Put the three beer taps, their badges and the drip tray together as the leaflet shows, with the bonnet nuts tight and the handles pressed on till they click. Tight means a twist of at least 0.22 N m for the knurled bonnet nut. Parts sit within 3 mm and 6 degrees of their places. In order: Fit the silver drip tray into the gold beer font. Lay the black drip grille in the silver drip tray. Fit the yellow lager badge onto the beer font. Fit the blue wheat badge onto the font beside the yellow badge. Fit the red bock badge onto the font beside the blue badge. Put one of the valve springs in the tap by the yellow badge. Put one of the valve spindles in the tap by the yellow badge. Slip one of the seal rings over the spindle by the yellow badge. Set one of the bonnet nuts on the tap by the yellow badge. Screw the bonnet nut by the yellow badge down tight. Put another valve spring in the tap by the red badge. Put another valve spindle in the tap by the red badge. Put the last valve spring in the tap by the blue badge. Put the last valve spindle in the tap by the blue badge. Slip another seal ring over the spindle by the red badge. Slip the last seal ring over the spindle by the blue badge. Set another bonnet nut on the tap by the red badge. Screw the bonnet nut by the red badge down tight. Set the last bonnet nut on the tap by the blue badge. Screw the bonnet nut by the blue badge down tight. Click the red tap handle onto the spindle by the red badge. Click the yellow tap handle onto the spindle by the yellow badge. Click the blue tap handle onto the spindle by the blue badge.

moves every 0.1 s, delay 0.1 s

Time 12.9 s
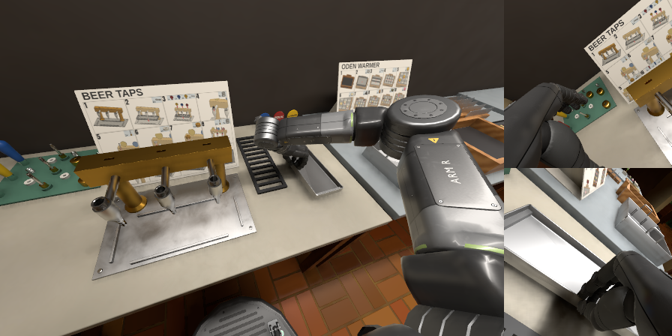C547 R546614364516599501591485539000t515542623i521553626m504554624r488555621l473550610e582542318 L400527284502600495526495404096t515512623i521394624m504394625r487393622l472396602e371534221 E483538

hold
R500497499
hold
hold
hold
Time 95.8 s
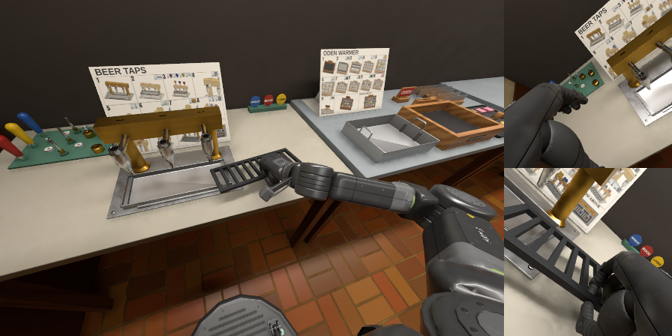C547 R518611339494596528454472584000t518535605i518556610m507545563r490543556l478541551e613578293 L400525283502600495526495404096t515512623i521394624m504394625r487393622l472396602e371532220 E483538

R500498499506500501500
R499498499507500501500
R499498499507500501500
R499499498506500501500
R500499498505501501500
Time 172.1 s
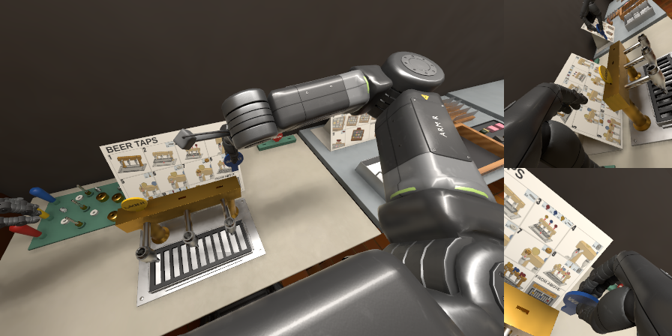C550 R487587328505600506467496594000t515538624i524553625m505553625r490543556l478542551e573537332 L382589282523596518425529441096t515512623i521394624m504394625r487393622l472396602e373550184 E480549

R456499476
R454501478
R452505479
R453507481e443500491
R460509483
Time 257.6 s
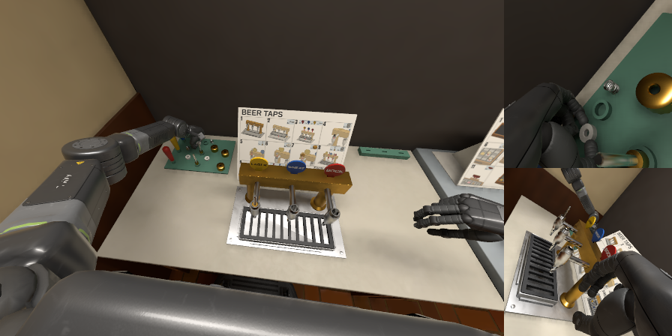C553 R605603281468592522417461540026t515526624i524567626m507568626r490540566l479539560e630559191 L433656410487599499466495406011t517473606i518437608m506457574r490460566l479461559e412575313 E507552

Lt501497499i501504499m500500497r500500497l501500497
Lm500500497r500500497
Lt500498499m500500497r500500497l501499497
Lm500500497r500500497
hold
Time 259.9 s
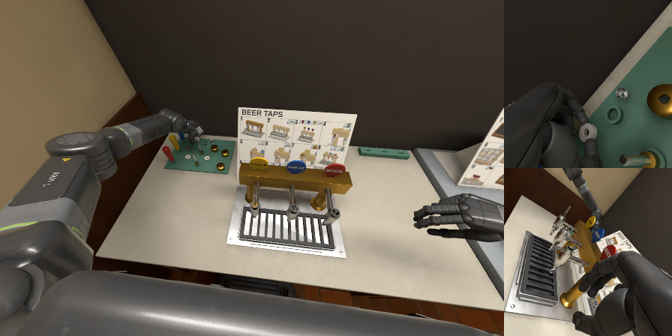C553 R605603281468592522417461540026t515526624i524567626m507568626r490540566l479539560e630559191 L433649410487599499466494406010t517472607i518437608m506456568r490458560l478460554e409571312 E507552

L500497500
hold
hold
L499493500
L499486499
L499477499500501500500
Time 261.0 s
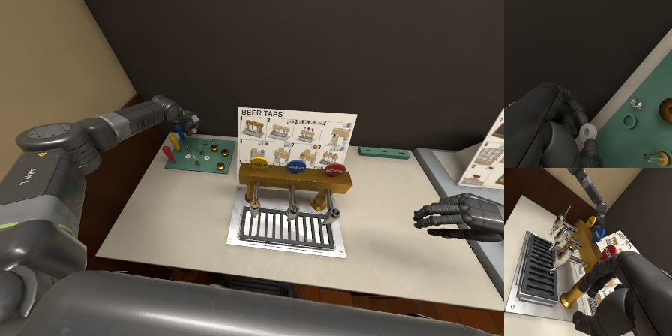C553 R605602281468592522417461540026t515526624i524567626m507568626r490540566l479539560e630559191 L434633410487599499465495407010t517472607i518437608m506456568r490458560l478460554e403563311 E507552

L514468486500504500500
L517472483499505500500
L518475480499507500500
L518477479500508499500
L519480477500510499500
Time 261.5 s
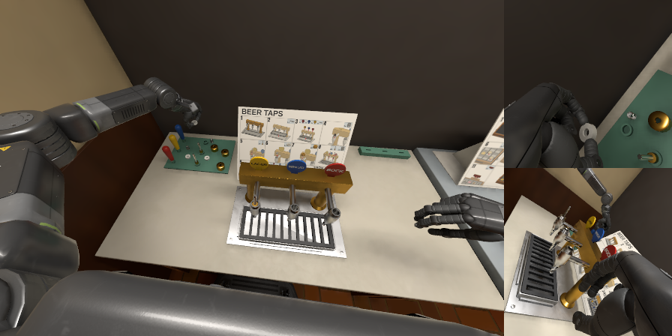C553 R605602281468592522417461540026t515526624i524567626m507568626r490540566l479539560e630559191 L440619404487599500459494409010t517472607i518437608m506456568r490458560l478460554e397555308 E507552

L519482476499510500500
L519482474499510500500e491489492
L520482472499510500500
L520483471500510500500
L521485470500511500500
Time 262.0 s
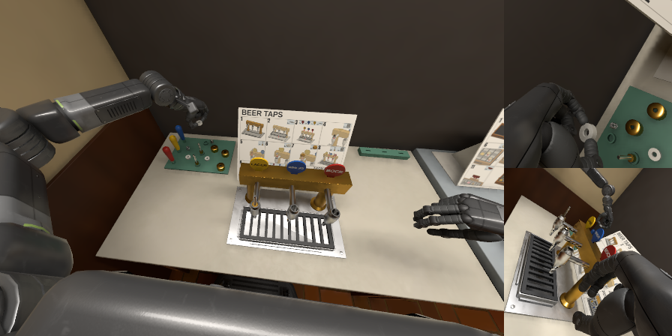C553 R605603281468592522417461540026t515526624i524567626m507568626r490540566l479539560e630560191 L451610391487599502444495418010t517472607i518437608m506456568r490458560l478460554e392552304 E507552

L519484471500510500500
L518484471499510499500
L517486471499510499500
L517487472499510500500
L518488471499510500500
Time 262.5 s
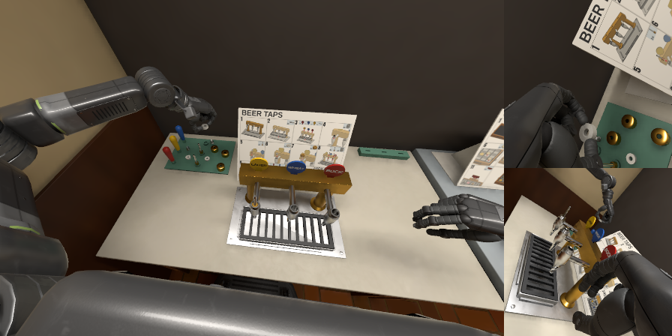C553 R605603281468592522417461540026t515526624i524567626m507568626r490540566l479539560e630560191 L461602376488599505430495429010t517472607i518437608m506456568r490458560l478460554e388549300 E507552

L518487471499509500500e497494497
L518487470500509500500
L519487469500510500500
L518488469500510500500
L517490469499510500500
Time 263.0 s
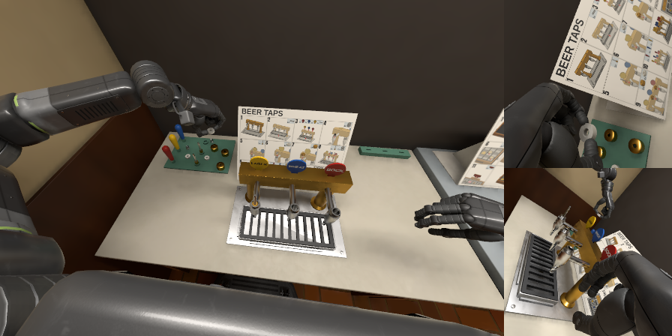C553 R605602281468592522417461540026t515526624i524567626m507568626r490540566l479539560e630559191 L471595361488599507419495441010t517472607i518437608m506456568r490458560l478460554e386546298 E507552

L518492470499509499500e501493500
L518493471499509499500
L518495471499509500500
L519497470499510500500
L520497470500510500500
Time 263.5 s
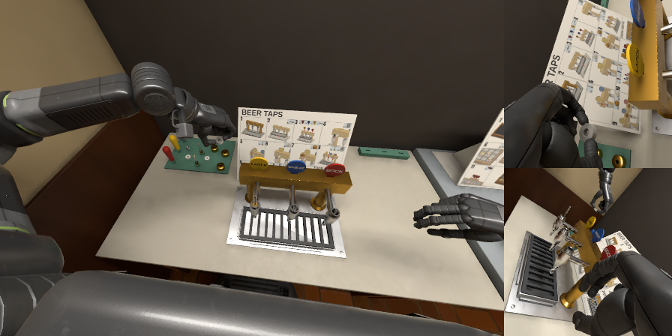C553 R605603281468592522417461540026t515526624i524567626m507568626r490540566l479539560e630560191 L481592345490599508411494455010t517472607i518437608m506456568r490458560l478460554e387544298 E507552

L520498470500510500500
L520498470500510500500
L520499470499511500500
L520500470499511499500
L519500469500510499500e512495510
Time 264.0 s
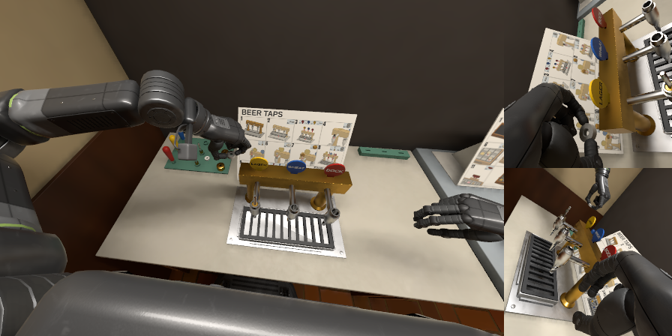C553 R605603281468592522417461540026t515526624i524567626m507568626r490540566l479539560e630559191 L492591330491599510404494471010t517472607i518437608m506456568r490458560l478460554e390543302 E507552

L519500469500510500500
L518500470500510500500
L519504469499510500500
L518507469499509499500
L515511474499508499500
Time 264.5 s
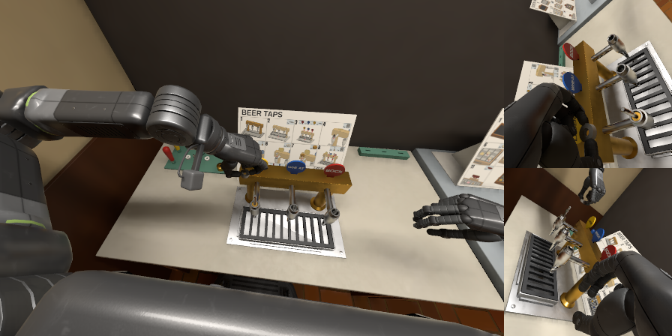C553 R605603281468592522417461540026t515526624i524567626m507568626r490540566l479539560e630560192 L502592313493599511401494488010t517472607i518437608m506456568r490458560l478460554e397542308 E507552

L510512481500506500500
L506513489500504500500
L503513495
L500509499
hold
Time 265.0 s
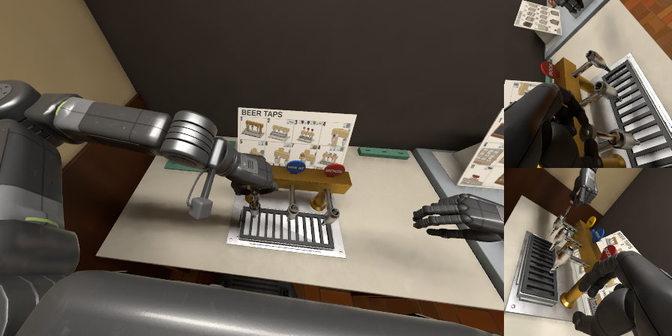C553 R604603281468592522417461540026t515526624i524567626m507568626r490540566l479539560e630560192 L507597304494599512400494497010t517472607i518437608m506456568r490458560l478460554e403545312 E507552

hold
hold
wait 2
L499500502
hold
L499500502
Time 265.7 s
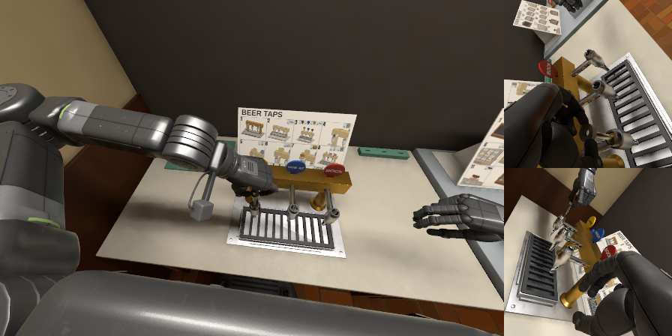C553 R605603281468592522417461540026t515526624i524567626m507568626r490540566l479539560e630560192 L508599304494599511400495497010t517472607i518437608m506456568r490458560l478460554e403546312 E507552

hold
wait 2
L499501501
L500502500501500501500
L500502500
L500502500501500501500
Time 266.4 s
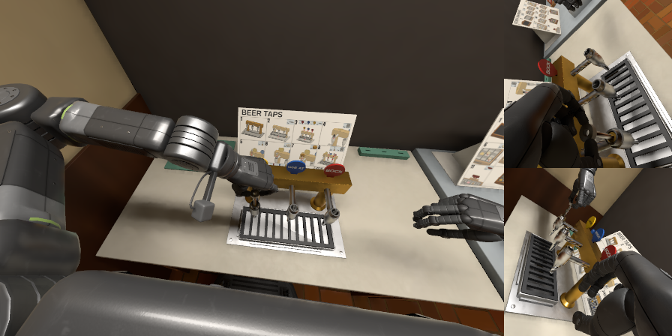C553 R605603281468592522417461540026t515526624i524567626m507568626r490540566l479539560e630560192 L508600304493599512400494497010t517472607i518437608m506456568r490458560l478460554e403546312 E507552

L500501501501500501500
hold
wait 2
L499500500
L499501500
L499502500
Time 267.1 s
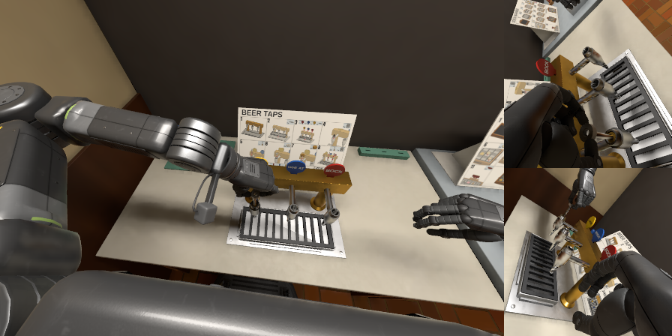C553 R604603281468592522417461540026t515526624i524567626m507568626r490540566l479539560e630560192 L508600304492599513400493497010t517472607i518437608m506456568r490458560l478460554e405546313 E507552

L499502501
L498503501
L498503501
L499504501e501499500
Re500501500 L499504501
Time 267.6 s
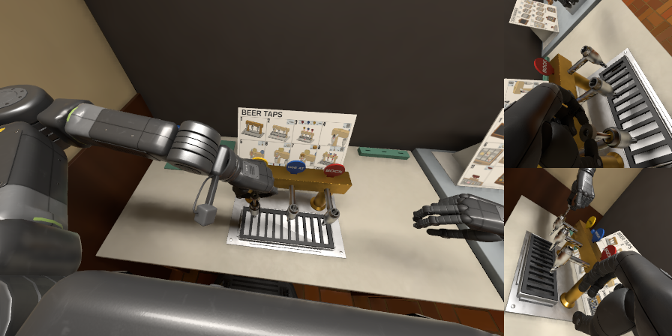C553 R604603281468592522417461540026t515526624i524567626m507568626r490540566l479539560e630560192 L508601304492599513400493497010t517472607i518437608m506456568r490458560l478460554e404547313 E507552

L499504501
L499505500
L499503501
L499505500
L499505501
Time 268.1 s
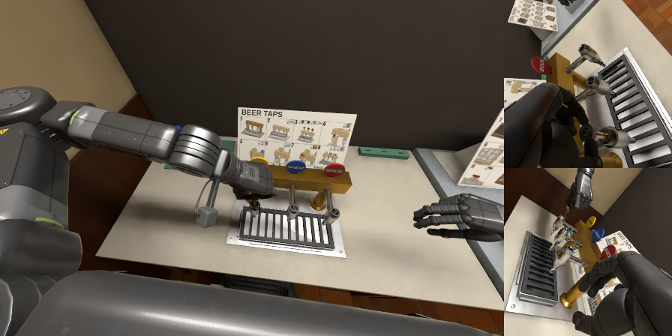C553 R605603281468592522417461540026t515526624i524567626m507568626r490540566l479539560e630560191 L508603304492599513400493497010t517472607i518437608m506456568r490458560l478460554e404548313 E507552

L499505500
L499505501
L499504501
L499503501
hold
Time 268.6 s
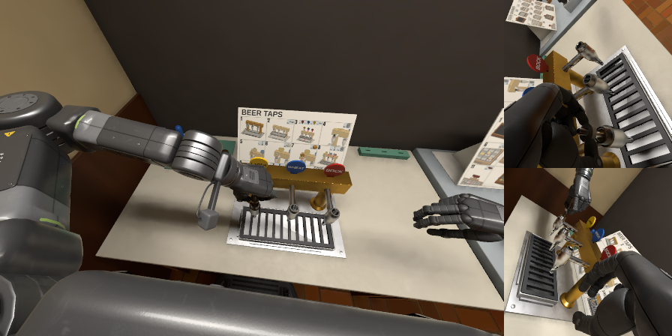C553 R604603281468592522417461540026t515526624i524567626m507568626r490540566l479539560e630560191 L508606304492599513400493497010t517472607i518437608m506456568r490458560l478460554e404550313 E507552

L499501501
hold
hold
hold
L499498501i500501500
L500497500i500501500
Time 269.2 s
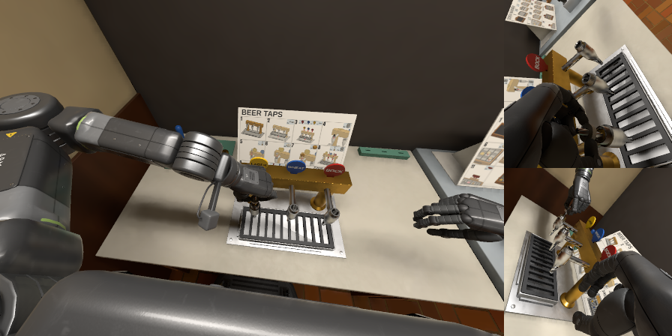C553 R604603281468592522417461540026t515526624i524567626m507568626r490540566l479539560e630560191 L508607304492599513400493497010t517472607i518437608m506456568r490458560l478460554e404550313 E507552

L500496500t500501500i500499500
L500495500t500502500i500498500
L499493501t500503500i500498499
L499492501t500503500i500497500
L499490501t499508500i499491499m500500503r500500502l500500502
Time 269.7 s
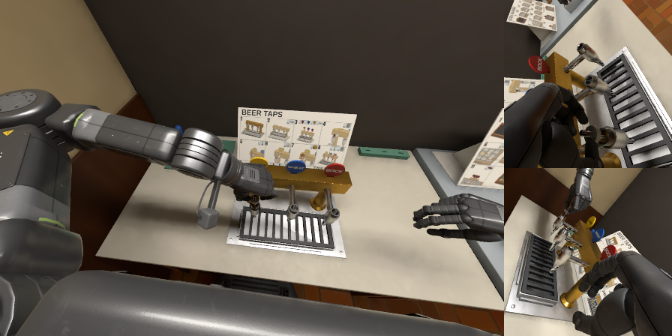C553 R604603281468592522417461540026t515526624i524567626m507568626r490540566l479539560e630560191 L508604304492599513400493497014t517474607i518435608m506456568r490458560l478460554e405549313 E507552

L499488500t499506500i499491500m500500504l501501503
L499485501i499494500m500500505
L499483501r500500502l501501503
L499483501m500500502r500500502l500500502e500487499
L499485501m500500501r500500502l500500502
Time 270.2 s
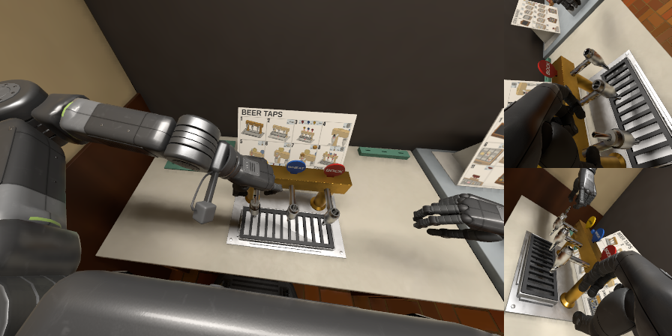C553 R604603281468592522417461540026t515526624i524567626m507568626r490540566l479539560e630560191 L508598304492599513400493497024t516481607i516426608m506457573r490458563l479461558e405545313 E507552

L499491501m500500501r500500502
hold
Lr500501501
Lr500501501
hold
Lt500501501i499499502
L499499500t501505508i499493510
Lt501515516i498481516
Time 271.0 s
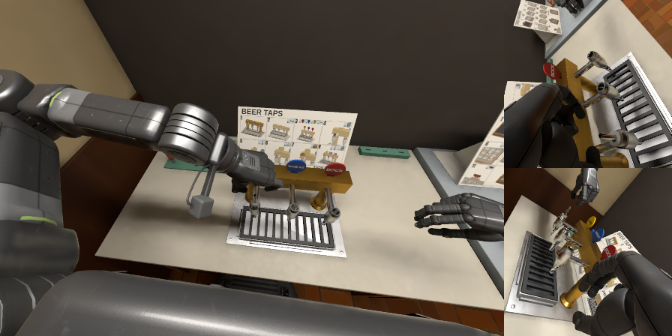C553 R604602281468592522417461540026t515526624i524567626m507568626r490540566l479539560e630560191 L508594304492599513400493497026t516481607i516425609m506457574r490459566l479461560e404541312 E507552

Lt500525515i500476513
Lt499524508i501482506
Li501491500
Lt499507499i500495499
Lt499503499
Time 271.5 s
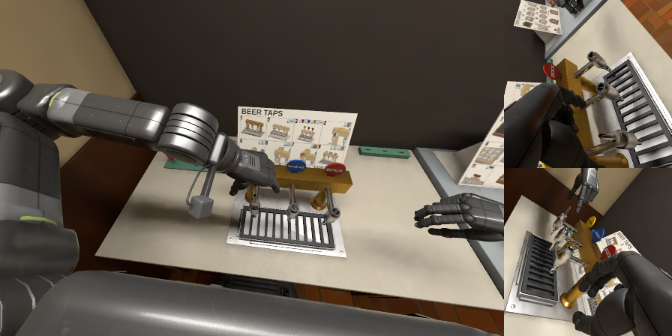C553 R604602281468592522417461540026t515526624i524567626m507568626r490540566l479539560e630560191 L508594304492599513400493497068t516510624i515397625m506457574r490459566l479461560e404541312 E507552

hold
hold
L496496507499498499500t500495501i500505501
L491492514497495499500t500489502i500511502
L486488523496492498500t500485501i500511501
L483487528495490498500t500487500i500512500
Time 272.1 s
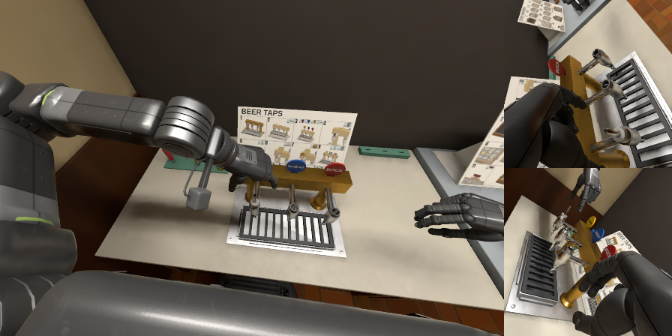C553 R604602281468592522417461540026t515526624i524567626m507568626r490540566l479539560e629560191 L506592307493599511400493493060t515504625i515403625m506457574r490459566l479461560e402541311 E507552

L479490533496488498500t500490500i500512500
L476495535496488499500t500490500i500512500e480501484
L474500538497488499500t500494500i500505500m500500499l500500499
L473503541498488499500t500499500m500499500l501500500
L472505541498488499500i500501500m500500501
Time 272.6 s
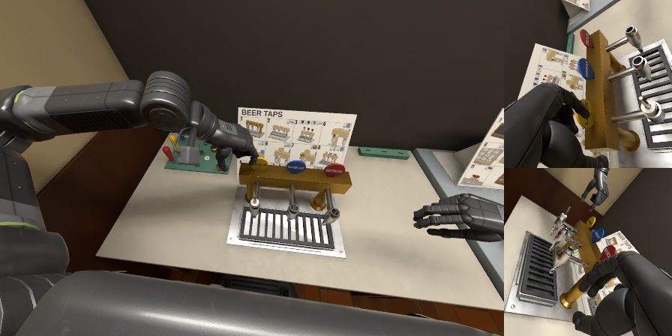C553 R605603281468592522417461540026t515526624i524567626m507568626r490540566l479539560e630560192 L495590324494600503404495474036t516489625i515418625m506457574r490459566l478461559e392543304 E507552

L472504540498488500500t500497500i500506500m500500499r500500499l500500499
L474504539498488500500t500499500i500502500m500501500r500500501l500500501
L476505539499488499500t500498500i500502500l500500501e494501494
L478508539499488499500i500498500m500500501r500500501l500500501
L479510538499488499500
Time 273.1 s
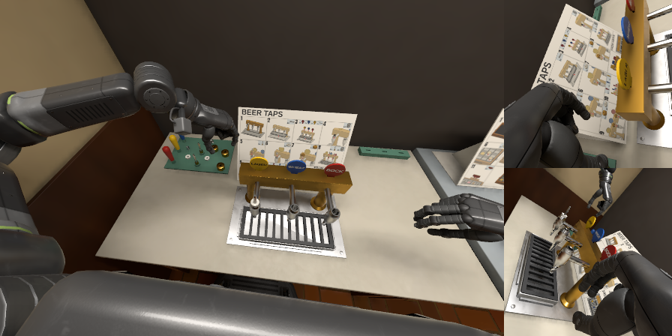C553 R605602281468592522417461540026t515526624i524567626m507568626r490540566l479539560e630559191 L482592344495600498411495455034t515488625i515421625m506457574r490459566l479461560e387545299 E507552

L480514537498488499500
L480519537498488499500t500499500
L481523537498488499500
L483525537499488498500
L484526537499488498500
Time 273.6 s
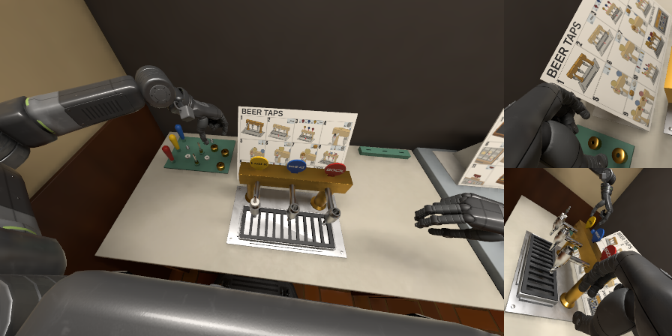C553 R605602281468592522417461540026t515526624i524567626m507568626r490540566l479539560e630560191 L473601362498600494422495438034t515487625i515420625m506457574r490459566l479461560e387548299 E507552

L484526536499488499500e508508508
L484524536499488499500
L484524535500489499500
L485525535500489499500
L485526536500489499500
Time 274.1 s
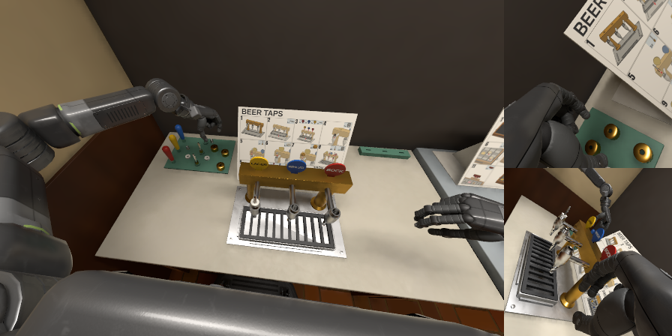C553 R605602281468592522417461540026t515526624i524567626m507568626r490540566l479539560e630560191 L465613380502600492435495424034t515487625i515420625m506457575r490459566l479461560e391553303 E507552

L486528535499489499500
L487531533500490498500e518513512
L488534528500491499500
L489535522500492499500
L492536514500495500500
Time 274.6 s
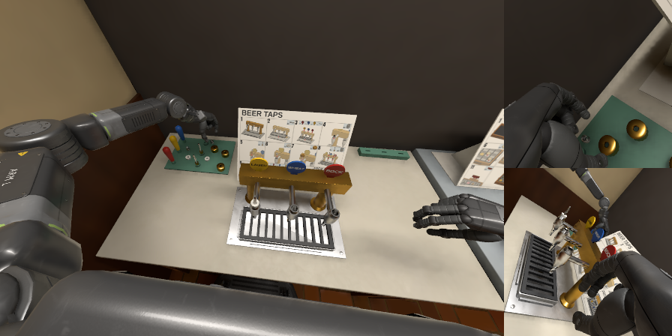C553 R605603281468592522417461540026t515526624i524567626m507568626r490540566l479539560e630560191 L458630396505599491449495414034t515487625i515420625m506457575r490459566l479461560e400561309 E507552

L495532508
L498527504
L499520502
L500511501
L499504500
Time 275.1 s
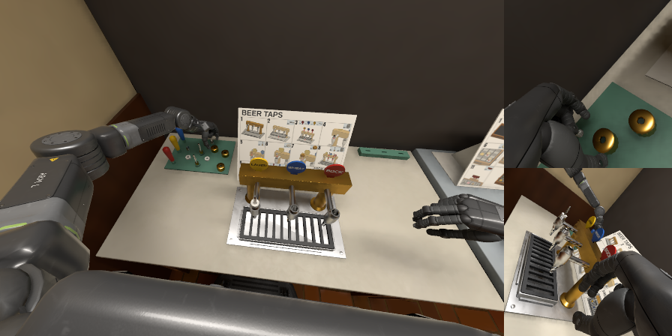C553 R605603281468592522417461540026t515526624i524567626m507568626r490540566l479539560e630560191 L456643399506599491451495413034t515487625i515420625m506457575r490459566l479461560e405569311 E507552

hold
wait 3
L499499499
hold
hold
hold
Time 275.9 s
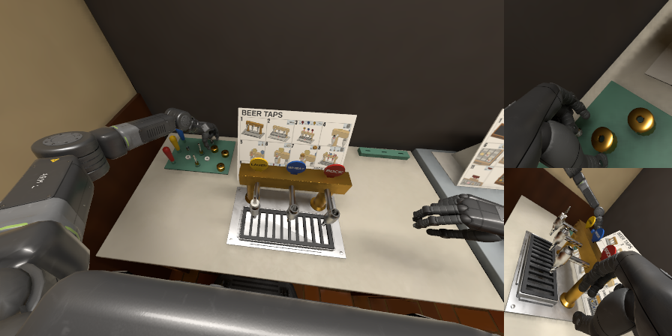C553 R605603281468592522417461540026t515526624i524567626m507568626r490540566l479539560e630560191 L456644399506599491451495413034t515487625i515420625m506457575r490459566l479461560e405570311 E507552

L500500500
L499502500
L499504500
L500505499
L501505499
L500506499
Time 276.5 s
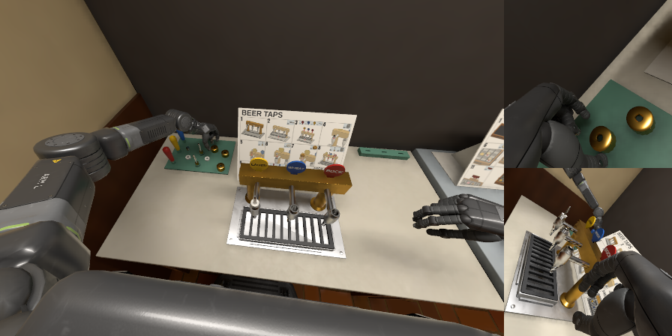C553 R605603281468592522417461540026t515526624i524567626m507568626r490540566l479539560e630560191 L456645399506599491452495413034t515487625i515420625m506457575r490459566l479461560e406570311 E507552

L500506500
L500505500
L500505500
L499506499
L500506499
